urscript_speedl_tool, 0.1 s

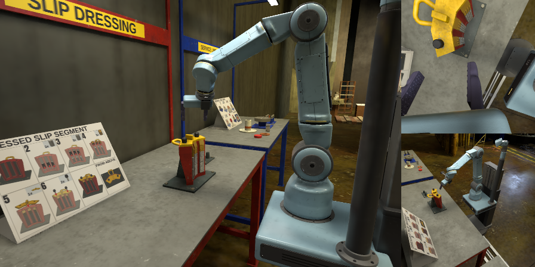R 11 141 929, -5 91 41, 100 2 8, 72. Base. Camera 440, 0 22 98, 100 0 0

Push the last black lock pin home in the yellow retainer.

halt
